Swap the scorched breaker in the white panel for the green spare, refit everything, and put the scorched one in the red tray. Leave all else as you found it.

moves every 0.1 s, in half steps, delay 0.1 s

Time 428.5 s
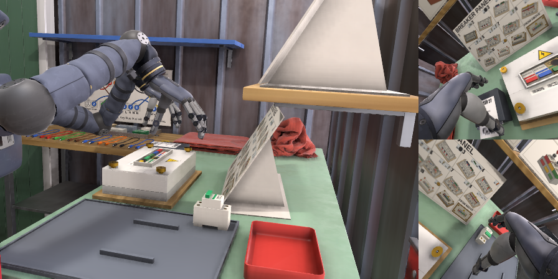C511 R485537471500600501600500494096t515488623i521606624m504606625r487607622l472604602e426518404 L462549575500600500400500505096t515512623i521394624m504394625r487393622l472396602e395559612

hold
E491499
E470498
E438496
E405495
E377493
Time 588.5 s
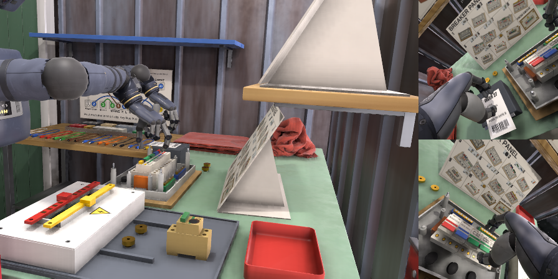C511 R461557519500600499598500479054t515512624i524581625m506581625r490540566l479540560e425507444 L463556586500600500402500521025t515473624i524433625m506433626r490460566l478461559e379513644

R474484399t500509500i500495500m500495499r500500499l500500499 L494500460
R472492397t500501500i500498500m500498500r500500501l500499500 L488500433
R472498397t500507500i500497500m500497500r500500499 L484500405
R472504395t500499500r500500501e456500398 L481502385
R474504395t500504500i500497500m500498500r500500499e448500401 L479504375e593490448
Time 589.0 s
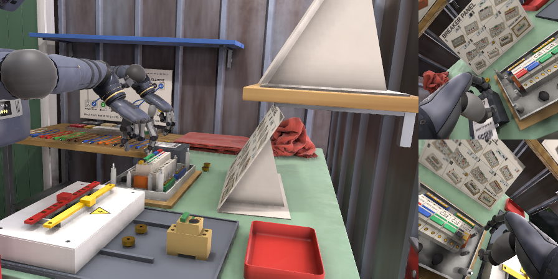C511 R454555492500600499598499479041t515520624i524576625m506576625r490540566l478539560e417506417 L460556566500600500402500521025t515473624i524433625m506433626r490460566l478461559e391513639

R474504397t500499500i499500500m500501500r500500501e440504403 L478504373e598486438
R472504397t500504500i500498500m500498500r500500499e432508404 L478502373
R472504395t500501500i500498500r500500501e422510406 L478502373
R472504395t500506499i500497499m500497499r500500499e415510415 L478502373
R472504397t500501500i500498500m500498500r500500501e407510419 L478502373
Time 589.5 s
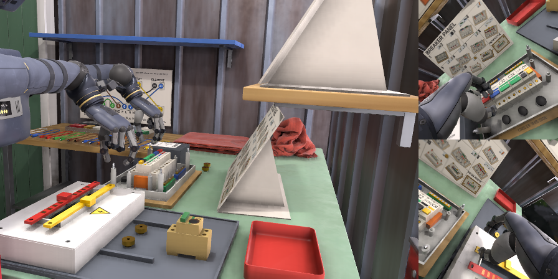C511 R447556465500600499598500479036t515522624i524573625m506574625r490540566l478539560e398508392 L455557532500600500402500521025t515473624i524433625m506433626r490460566l478461559e417510618

R472504397t500506499i500498500m500497500r500500499e397510424 L478502373
R472502397t500499501m500498501r500500501e390514430 L480502373
R472504395502502500500t500505500i500498500m500498500r500500499e382514441 L478502373
R472504395t501513497i499494499m500494498r500500497l501501498 L479502375
R472504397t500502500i500499500m500499500r499500500l501500500 L479502375
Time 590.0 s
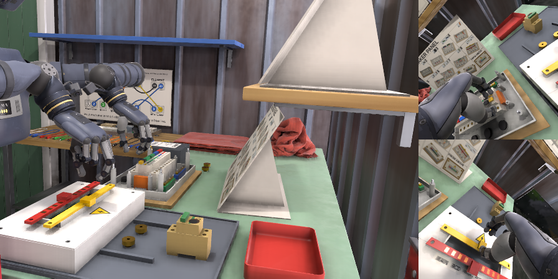C511 R440557437500600500598500479026t516529624i523570625m506570625r490540565l479539559e369511375 L450558498500600500402500521025t515473624i524433625m506433626r490460566l478461559e433508585

R472504399t500506498i500496499m500495499r500501499l500501499 L479502375
R474502401t499493502i501500501m500500501r500500502l500500501 L481502379e504498374
R477502409t500501500r500500501 L481502391
R482502433t499495502i500500501 L485502417
R490500459t500497501 L491500446
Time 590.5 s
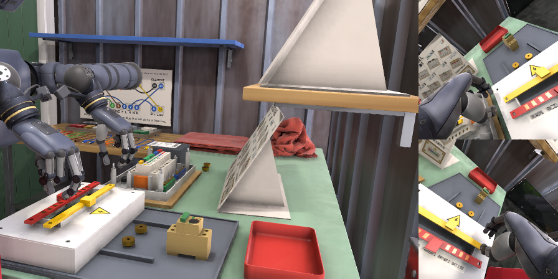C511 R433558412500600501598500478023t515530624i524568625m506568625r490540566l479539559e343515371 L445558468500600501402500521025t515473624i524433625m506433626r490460566l478461559e435509554

R495500482 L497500478
L500500496
hold
L500500500
R500500498
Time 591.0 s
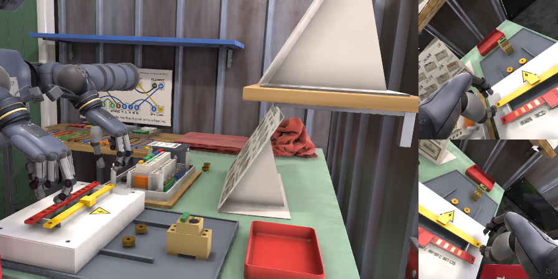C511 R433558410500600500598500478026t515527625i524567625m506568625r490540566l479539559e340515371 L445558465500600500402500521025t515473624i524433625m506433626r490460566l478461559e434509551

L500500500
R500504500 L500504500
R498512502498500498500 L498514500500502498500
R498528502498500496500 L498528502500502494500
R498544502500500494500 L498542502498500494500
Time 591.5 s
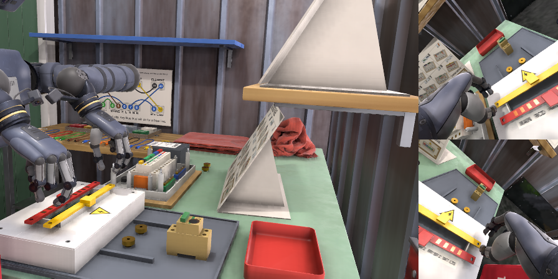C511 R433561410502600499598498479026t515527625i524567625m506568625r490540566l479539559e340515371 L445561465502600500403502522025t515473624i524433625m506433626r490460566l478461559e435510551

R500548502500500494500 L500548500498500496500
R500544502e498500500 L500546500e500542498
R500534502e502500500 L500534500500500498500e500542500
R500522500 L500520500
L500510502
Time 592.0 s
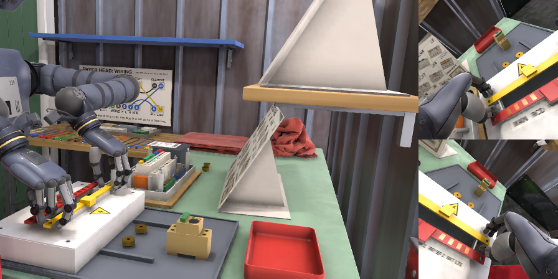C511 R433571410504600499598496479026t515527625i524567625m506568625r490540566l479539559e339515371 L445571465504600499403504522025t515473624i524433625m506433626r490460566l478461559e435519551

R498502500
hold
R500500500
Rt500506500i500495500m500496501 Lt500496500i500504500m500506499
hold
Rt500506500i500494500m500495500 Li500504500m500505500
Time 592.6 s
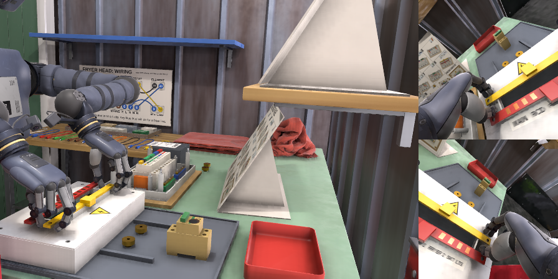C511 R433572410504600499598496478021t515529625i524565626m506566626r490540566l479539559e339515371 L445572465504600499403504522022t515472624i524435625m506436625r490460566l478461559e435519551

Rt500504500i500495500m500494500 Lt500497500i500504500m500504500
Rt501509497i500495499m500495498r500500499 Lt500497500i500504500
Rt502519493i499491497m500492496r500500497l500500497 Lt500497500
Rt502522491i498490496m500491495l501500497 Lt500494499i499502499m500503499r500500499
Rt501517494i498492497m500493497r500500497 Lt502480493i498509497m500510496r500500497l500500498
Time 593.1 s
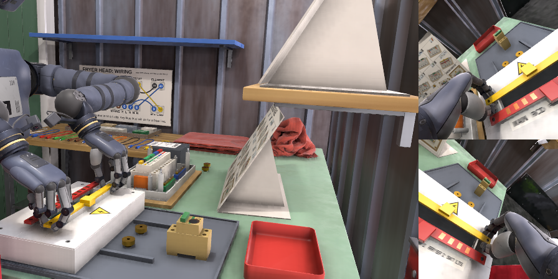C511 R433572410504600499598496478011t515535624i524561626m506561625r490540564l479539558e339515371 L445572466504600499403504522014t515469624i524440625m506440625r490460566l478461559e435519551

Rt501517494i498491497m499492497r500500497l501501498 Lt504468485i497515494m499515492
Ri499490497l501500498 Lt503472488i498514495m499514493r500500497l501500497
Rr500500497l500500498 Lt503475489r500500497
Ri499491497r500501497l500500498 Lt502477491m500514494r500500497l501499498
Rt502516495l500500498 Lt502479492i499512496m500512495r500500497l501499498
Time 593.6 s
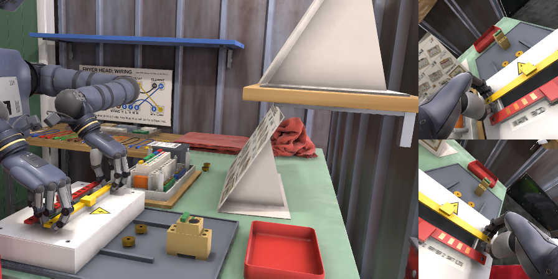C511 R433572410504600499598496478011t515535624i524561626m506561625r490540560l479539554e339515371 L445572465504600499403504522010t515466624i523440625m505441625r490460562l479460556e435519551

Rt502515495m500493497r500501498l500501498 L500498500t501483494i499509497m500510496r500500497l500500498
R500498500t501514495i498492497r500501498l500501498 Lt501485495i499508497m500508496l500500498
R500494500 L500494500t501487496i499506498m500507497r500499497l500500498
R500490500t501513496i499493498m500494498r500501499l500501499 L500490500t501489496i499505498l500499498
R500482502t501514496r499501499l500501499 L498482500t501490497m499506498
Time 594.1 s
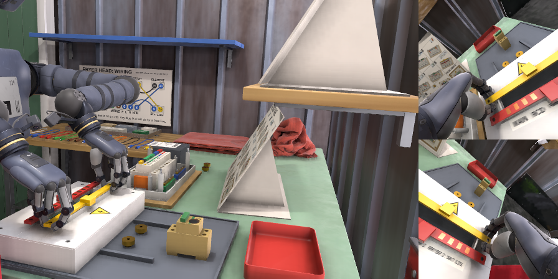C511 R433571410504600499598496478011t515534624i523560625m506561625r490541557l478541552e339515371 L445571465504600499403504522011t515467624i524441625m506441625r490460558l479460553e435519551

R498472502t502515495i499492497m500493497 L498472500r500499499l500499499
R498462500r499501499 L500462500t501486496i499506498m500507497l500499499
R500452500t502513496i499493498m499494498 L500452500t501483495i499507498m500508496r500499499
R500454502t501513496 L500456500t501483494i499508498m500509496r499499499
R500466502r500501500 L500466500
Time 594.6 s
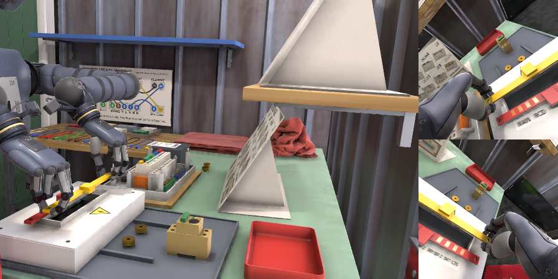C511 R433562410504600499598496478011t515534624i524561625m506561625r489543556l478542551e339515371 L445562465504600499403505522011t515467624i524441625m506441625r490459556l478458551e435514551

R500480502t501512496 L500480500t501485495i499507498r499498499
Rt501511497m500495498 Lt501486496m499508497
Rt501510497i499494498 Lt501487496i499506498m499507497
R500500500 Lt501488496i499505498
Rt501510497i499495498m500496498 Lt501489497m500506498
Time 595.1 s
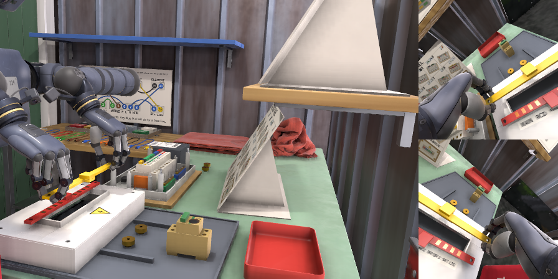C511 R433558410504600499598496478012t515534624i524560625m506561625r490543556l478542551e339515371 L445558465504600499403504522011t515467624i524441625m506441625r489457556l478458551e435513551

R502500508t501509497 L502500508t501490497i499504499m500505498
R507500522 L507500520t501489497
R517498543t501511497i499494498 L517498543m500506497e507496546
R526498567t502514496i499493498m500494498 L526498567e508496572
R533498586t502517494i499492497m500493497 L533500586t501490497e505496588
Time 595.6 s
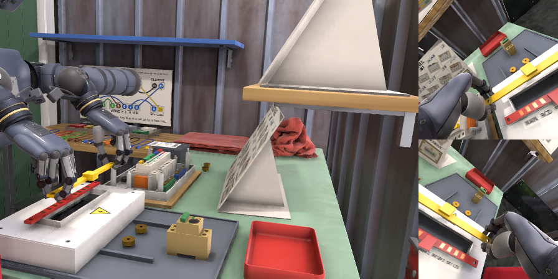C511 R435558416504600499598496478012t515534624i524560625m506561625r490543556l478542551e348514371 L447558471505600499403505522012t515468624i524441625m507441625r489457556l478458551e436513560

R536500596 L536500596i499504499m499505498e500500598
R538500600t502515495e620484525 L538500598t501491498i499503499e492500603
R538498598t502514495e620472537 L538498596
R538496598 L536498598
R536500600 L536500598
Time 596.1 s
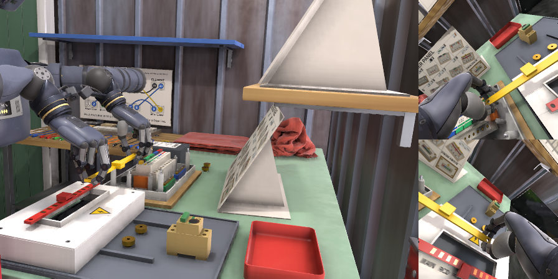C511 R444558441504600499598496478011t515534624i524560625m506561625r490543556l478542551e379510379 L457558497505600499403505522012t515468624i523441625m506441625r489457556l478458551e433513587

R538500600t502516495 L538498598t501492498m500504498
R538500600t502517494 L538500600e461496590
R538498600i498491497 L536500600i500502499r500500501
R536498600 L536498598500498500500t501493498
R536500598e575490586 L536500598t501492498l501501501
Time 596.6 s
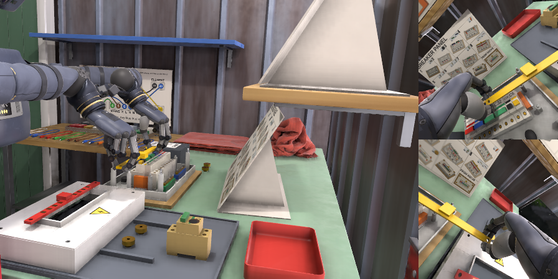C511 R454558468504600499598496478011t515534624i524560625m506561625r490543556l478542551e405509399 L466558523504600499403505522012t515468624i523441625m506441625r489457556l478458551e422514611

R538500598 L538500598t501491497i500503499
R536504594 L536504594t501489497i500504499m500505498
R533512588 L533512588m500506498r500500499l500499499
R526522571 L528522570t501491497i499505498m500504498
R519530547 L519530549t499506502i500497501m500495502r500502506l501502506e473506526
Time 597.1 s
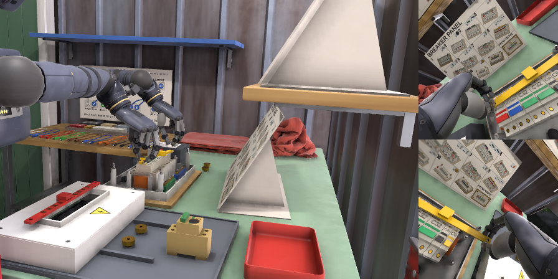C511 R463560493504600499598496478011t515535624i524560625m506561625r490543556l478542551e419510421 L476560548504600499402504521000t516458622i524444624m506446623r490457556l478458551e410516626

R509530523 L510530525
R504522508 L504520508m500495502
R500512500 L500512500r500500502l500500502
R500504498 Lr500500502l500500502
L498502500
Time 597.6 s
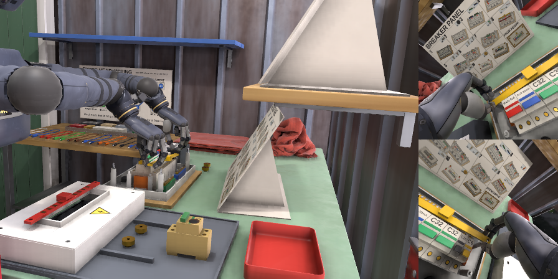C511 R465565498504600499598496478011t515534624i524560625m506561625r490543556l478542551e421513425 L478565553504600499402504521009t515465624i524441625m506441625r490459563l479461557e408517628

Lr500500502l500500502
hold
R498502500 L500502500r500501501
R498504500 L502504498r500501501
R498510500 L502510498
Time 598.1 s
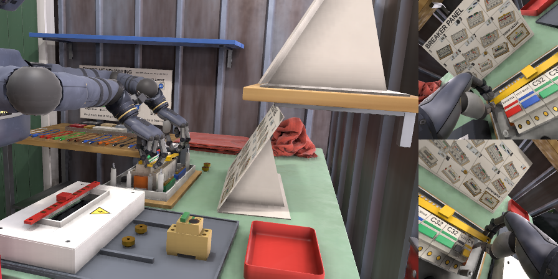C511 R465566498504600499598496478011t515534624i524560625m506561625r490543556l478542551e421513424 L478566553504600499402504521009t515465624i524441625m506441625r490460566l478461560e408518628

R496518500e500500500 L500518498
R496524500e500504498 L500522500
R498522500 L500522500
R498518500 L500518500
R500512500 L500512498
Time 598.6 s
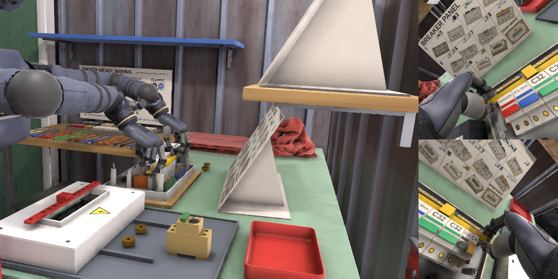C511 R464571498504600499598496478011t516534624i524560625m506561625r490543556l478542551e421515425 L478570553505600499402505521010t515465624i524441625m506441625r490460566l478461560e408520627

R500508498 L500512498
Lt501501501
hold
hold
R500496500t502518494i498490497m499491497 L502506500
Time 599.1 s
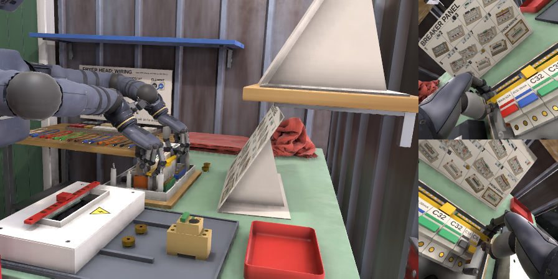C511 R464572498505600499598495478011t516535624i524561625m506561625r490543556l478542551e421516425 L478570553505600499402505521010t514465624i524441625m506440625r490460566l478461560e408520627

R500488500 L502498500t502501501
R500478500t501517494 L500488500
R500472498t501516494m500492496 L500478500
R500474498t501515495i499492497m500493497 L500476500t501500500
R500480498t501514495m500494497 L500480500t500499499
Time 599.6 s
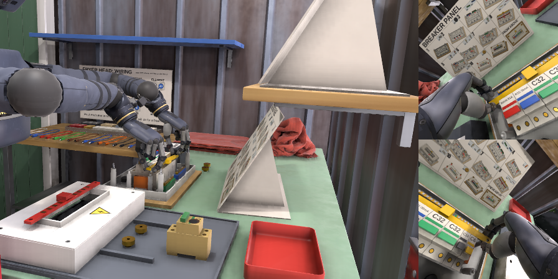C511 R464567498504600499598496479011t516534624i523560625m506560625r490543556l478542551e421513424 L478567553504600499402504521011t516466625i524441625m506440625r490460566l478461560e408518627

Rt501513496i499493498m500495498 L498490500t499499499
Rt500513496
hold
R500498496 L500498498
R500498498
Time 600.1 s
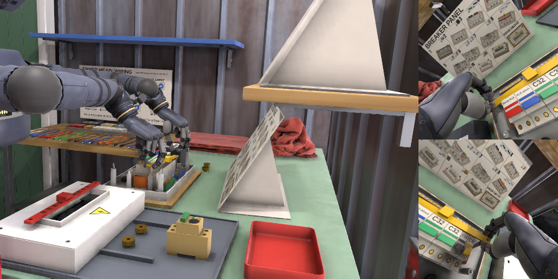C511 R464565498504600499598496479011t516534624i523561625m507561625r490543556l478542551e421513424 L478566553504600499402504521010t515465624i524441625m506440625r490460566l478461560e408518628

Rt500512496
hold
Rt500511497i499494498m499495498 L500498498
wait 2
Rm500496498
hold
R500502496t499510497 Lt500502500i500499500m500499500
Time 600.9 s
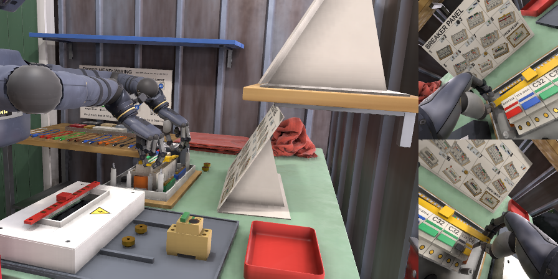C511 R464565498504600499598496479012t516534624i523561625m506561625r490543556l478542551e421513425 L478565553504600499402504521010t515465624i524441625m506440625r490460566l478461560e408518627

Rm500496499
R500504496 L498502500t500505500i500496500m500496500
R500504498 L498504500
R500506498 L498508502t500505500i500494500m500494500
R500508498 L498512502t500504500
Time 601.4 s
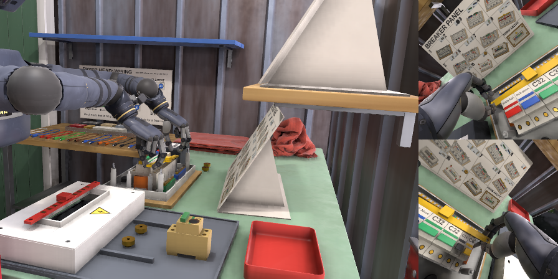C511 R465566498504600499598496479012t515534624i523561625m506561625r490543556l478542551e421513425 L477567553504600499402504521021t515471624i524435625m506435625r490460566l478461560e408518628

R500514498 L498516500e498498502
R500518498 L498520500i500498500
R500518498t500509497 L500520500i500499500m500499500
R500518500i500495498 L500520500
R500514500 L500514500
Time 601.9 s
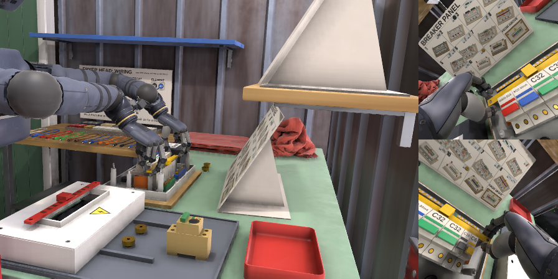C511 R465571498504600499598496478012t515534624i524560625m506561625r490543556l478542551e421515425 L477571553504600499402504521026t515473624i524433625m506433625r490460566l478461560e408519628

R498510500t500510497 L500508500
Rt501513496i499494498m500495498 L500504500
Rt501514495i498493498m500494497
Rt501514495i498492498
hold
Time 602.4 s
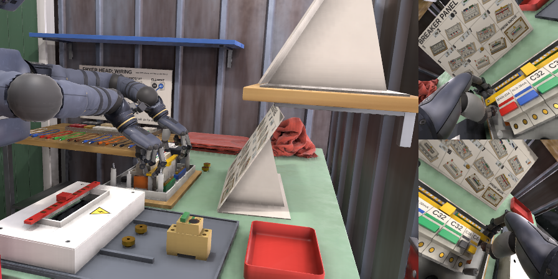C511 R465572498504600499598496478011t515535624i523561625m507561625r490543556l478542551e421516425 L477573553504600499402504521026t515473624i524433625m506432625r490460566l478461560e408520628

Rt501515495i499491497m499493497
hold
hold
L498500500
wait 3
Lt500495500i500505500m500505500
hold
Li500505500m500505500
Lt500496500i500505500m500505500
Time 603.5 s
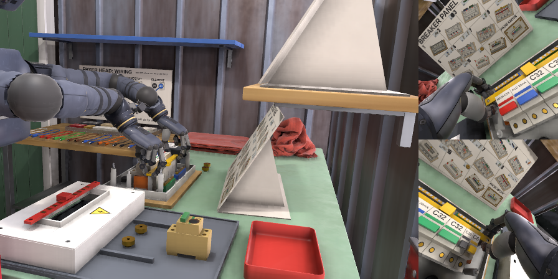C511 R465572498504600499598496478011t515535624i524560625m506561625r490543556l478542551e421516425 L477573553504600499402504521017t515469624i524437625m506437626r490460566l478461560e408520628

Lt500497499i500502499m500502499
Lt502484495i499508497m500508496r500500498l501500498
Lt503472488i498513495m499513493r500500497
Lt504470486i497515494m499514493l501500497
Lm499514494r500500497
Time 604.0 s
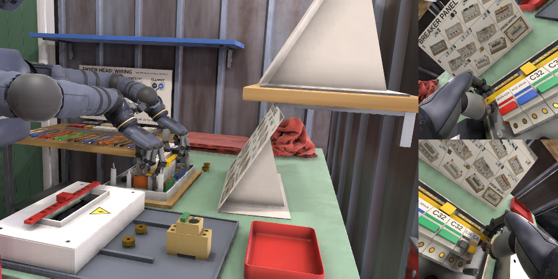C511 R465572498504600499598496478011t515535624i524561625m506561625r490543556l478542551e421516425 L477573553504600499402504521006t515463623i524442624m506442624r490460564l479461558e408520628

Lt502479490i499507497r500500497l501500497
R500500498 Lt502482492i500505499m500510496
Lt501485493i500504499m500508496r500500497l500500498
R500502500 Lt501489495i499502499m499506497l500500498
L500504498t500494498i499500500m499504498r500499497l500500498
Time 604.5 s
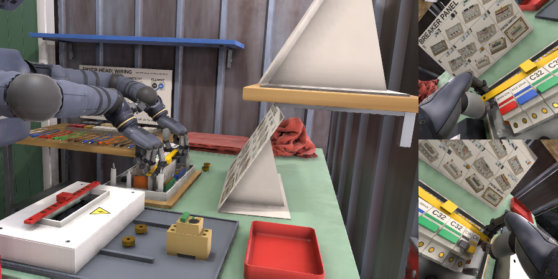C511 R464572498504600499598496478011t515535624i524561625m506561625r490543556l478542551e421516425 L477572553504600499402505521000t517458621i523447623m507443624r490460560l479461554e408520628

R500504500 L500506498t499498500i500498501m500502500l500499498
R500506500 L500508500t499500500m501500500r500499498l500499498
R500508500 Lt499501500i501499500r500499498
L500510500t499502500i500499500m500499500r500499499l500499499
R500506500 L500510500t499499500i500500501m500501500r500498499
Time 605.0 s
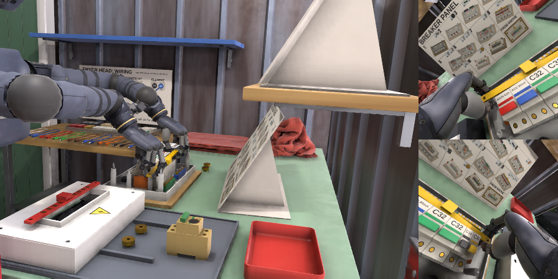C511 R464573498505600499598495478011t515535624i524561625m506561625r490543556l478542551e421517425 L477572553505600499402505521000t517459621i523445624m506443623r490459556l478459551e408520628

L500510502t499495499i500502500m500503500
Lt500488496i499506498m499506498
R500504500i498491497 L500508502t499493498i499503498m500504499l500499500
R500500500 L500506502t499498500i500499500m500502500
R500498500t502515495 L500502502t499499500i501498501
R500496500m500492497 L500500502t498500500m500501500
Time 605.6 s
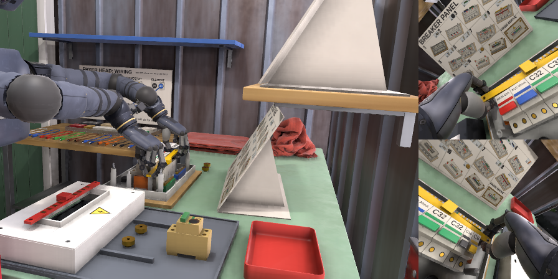C511 R464572498504600499598496478011t515535624i523561625m506561625r490543556l478542551e421517425 L477572553505600499402505521000t517458622i523445624m506444624r490457556l478458551e407520628

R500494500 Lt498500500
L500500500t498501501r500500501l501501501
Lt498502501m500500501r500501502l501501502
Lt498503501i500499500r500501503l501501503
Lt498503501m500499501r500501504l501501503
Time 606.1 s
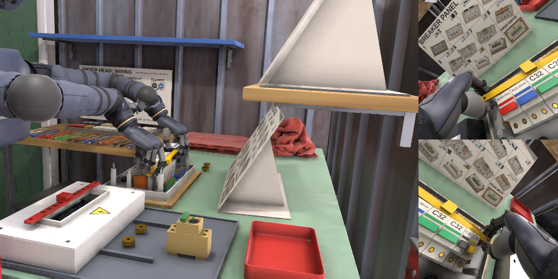C511 R465572498504600499598496478011t515535624i523561625m507561625r490543556l478542551e421516425 L477572553504600499402504521001t517460623i524444624m506444625r490458557l478459552e408520628

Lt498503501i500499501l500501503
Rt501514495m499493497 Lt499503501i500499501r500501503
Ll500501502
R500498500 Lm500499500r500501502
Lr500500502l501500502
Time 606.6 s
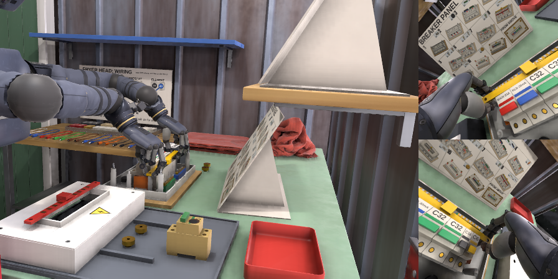C511 R465572498504600499598496478011t515535624i523561625m506561625r490543556l478542551e421516425 L477572553504600499402504521006t516464624i524442625m506443625r490459562l479461557e408520628

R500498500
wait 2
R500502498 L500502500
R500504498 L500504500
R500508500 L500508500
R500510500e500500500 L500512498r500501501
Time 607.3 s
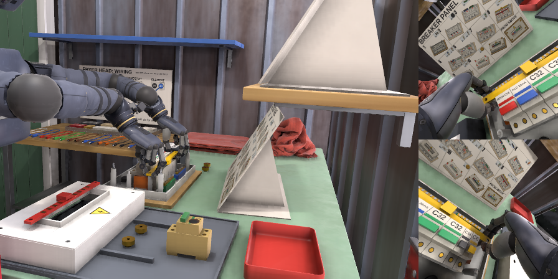C511 R465572498504600499598496478011t515534624i523560625m506561625r490543556l478542551e421517425 L477573553504600499402505521007t516465624i524442625m506442625r490459564l479460558e408520628

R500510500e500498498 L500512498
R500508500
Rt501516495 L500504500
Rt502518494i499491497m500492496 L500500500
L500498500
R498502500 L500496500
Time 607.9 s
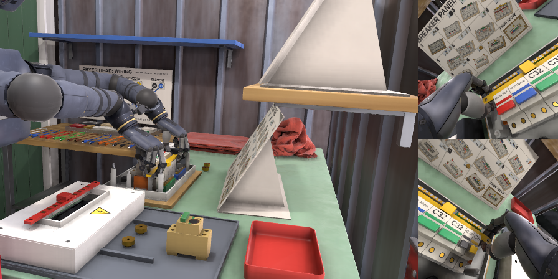C511 R465573498505600499598495478011t515534624i523560625m506560625r490543556l478542551e421516425 L477574553504600499402504521008t516465624i524442625m506441625r491460565l479460558e408521628

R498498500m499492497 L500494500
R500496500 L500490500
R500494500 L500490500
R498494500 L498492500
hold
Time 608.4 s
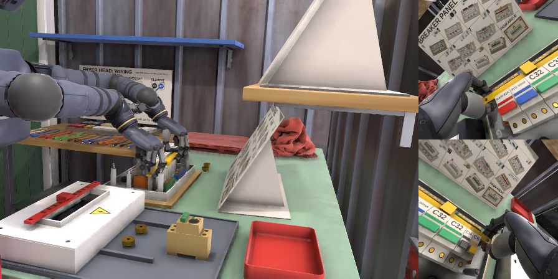C511 R465572498504600499598496478011t515534624i524560625m506560625r490543556l478542551e421516425 L477573553504600499402504521008t516465624i524442625m506441625r491460565l479460558e408520628

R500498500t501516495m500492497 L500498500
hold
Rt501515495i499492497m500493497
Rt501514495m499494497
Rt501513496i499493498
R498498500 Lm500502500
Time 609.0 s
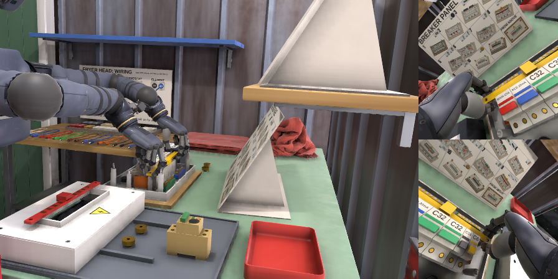C511 R465572498504600499598496478011t515534624i524560625m506560625r490543556l478542551e421516425 L477572553504600499402504521008t516465624i524442625m506441625r491460565l479460558e408520628

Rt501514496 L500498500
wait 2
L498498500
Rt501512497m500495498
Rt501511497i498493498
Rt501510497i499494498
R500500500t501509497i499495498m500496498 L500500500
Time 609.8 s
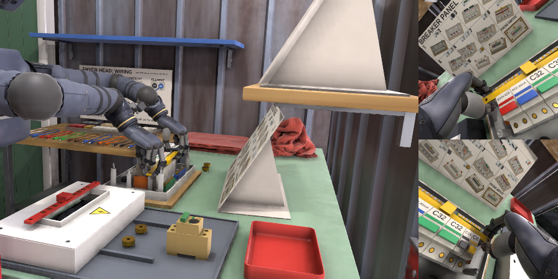C511 R465572498504600499598496478012t515534625i524560625m506561625r490543556l478542551e421516425 L477572553504600499402504521008t516465624i524442625m506442626r491460565l479460558e407520628

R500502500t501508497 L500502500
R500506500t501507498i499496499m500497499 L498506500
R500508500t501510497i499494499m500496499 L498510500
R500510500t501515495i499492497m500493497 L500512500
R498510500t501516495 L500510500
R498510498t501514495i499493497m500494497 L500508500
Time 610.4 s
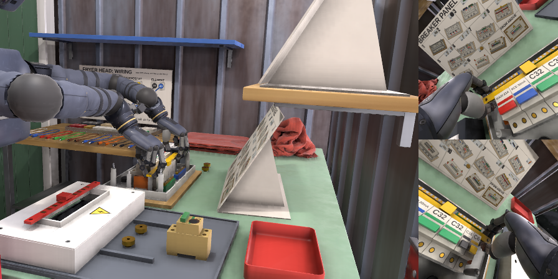C511 R465573498504600499598496478011t515534624i524560625m506560625r490543556l478542551e421517425 L477574554504600499402504521008t516465624i524442625m506442626r491460565l479460558e408521628

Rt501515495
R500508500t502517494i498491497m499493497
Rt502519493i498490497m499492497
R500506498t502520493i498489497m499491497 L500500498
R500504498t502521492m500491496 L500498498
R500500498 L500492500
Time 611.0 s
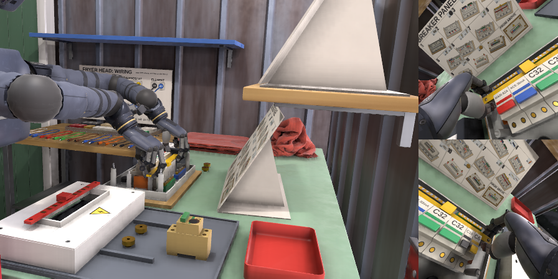C511 R465573498505600499598495479011t515534624i524560625m506560625r490543556l478542551e421517425 L477574554504600499402504521008t515465624i524442625m506442626r491460565l479460558e408521628

R498496498t502520493 L500488500
R498494498t502518494i498491497m500493497 L500488500
R500494498t502517494 L500492498
R500494500t502515495i499492497m499493498 Lm500501499
Rt501514495m499494497
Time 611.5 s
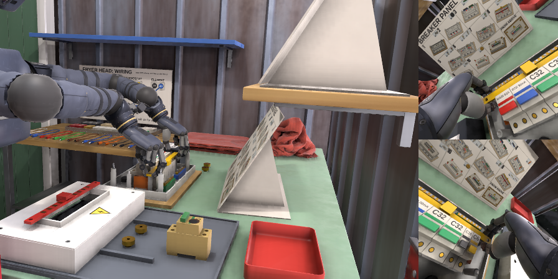C511 R465572498504600499598496478011t515534624i523560625m506561625r490543556l478542551e421516425 L477573553504600499402504521008t515465624i524442625m506442626r491460565l479460558e408521628

Rt501514496m499494498
Rt501513496i499493498
hold
Rm500495498 L498498500
Rt501513496
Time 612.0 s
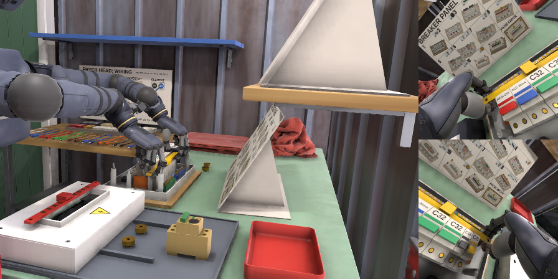C511 R465572498504600499598496478011t515534624i524560625m506561625r490543556l478542551e421516425 L477573553504600499402504521008t515465624i524442625m506441626r491460565l479460558e408521628

Rt501512496i499494498 L500496500
Rt501511497m500496498
hold
Rt501510497 Li500499500m500499500
Li500501500m500501500
hold
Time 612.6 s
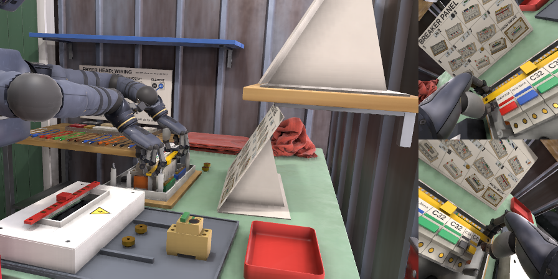C511 R465572498504600499598496478012t515534624i524560625m506561625r490543556l478542551e421516425 L477572553504600499402504521008t515465624i524442626m506442626r491460565l479460558e408520628

Li500501500
Li500499500l500500501
Lt500501500i500498500m500498500r500500501
Rt501511496 Lt500502500i500497500m500497500
Ll500501501
hold
Rt501514496i499493498m500494498 Lt500503500i500496500m500497500
Rt502517495i498491497m499493497 Lt500503500m500496500
